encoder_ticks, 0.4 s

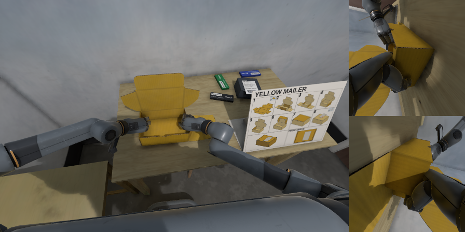R joints 3 46 -46 107 10 -7 -47, 538 -112 51, 88 5 -47, -5 100 2, 0, tips 16 41 107, 25 56 107, 6 45 63, -14 43 57. L joints 35 64 -68 98 -104 10 110, 525 122 42, 67 2 -75, -2 100 0, 4, tips 16 -38 121, 25 -57 122, 6 -58 122, -14 -60 121. Torso joints 698. Base. Head -6 54. Camera 121 -5 663, 58 -6 -81, -10 -100 0
2077,2573,1522,3268,2166,1971,1508,0,16,41,107,25,56,107,6,45,63,-14,43,57,2442,2776,1277,3163,870,2157,3297,4,16,-38,121,25,-57,122,6,-58,122,-14,-60,121,698,0,0,2048,1983,2666

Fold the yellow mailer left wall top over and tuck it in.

2066,2556,1527,3252,2149,1987,1490,0,21,60,94,24,40,95,6,44,64,-13,43,57,2452,2778,1263,3160,900,2148,3273,0,21,-66,107,24,-45,117,6,-48,120,-14,-53,119,697,0,0,2048,1983,2666
